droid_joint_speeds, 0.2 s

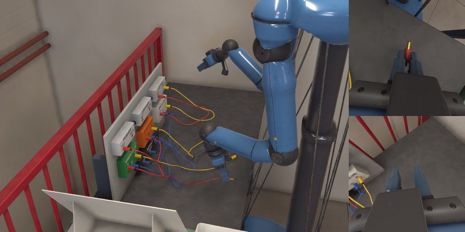R joints 28 -15 135 0 -72 0, 432 -404 308, 66 -35 -67, -47 -88 0, 28. L joints -24 -19 106 8 -105 -139, 213 122 73, -34 1 -94, -26 96 10, 12. Torso joints 806. Base. Camera 32 1381 1157, 25 -81 -53, -96 -28 -3

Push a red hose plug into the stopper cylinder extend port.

[0.01, -0.01, 0.02, 0.01, 0.00, 0.00, 0.70, -0.03, 0.20, 0.16, -0.16, -0.02, 1.28, 1.00, 0.000, 0.000, 0.000, 0.00]
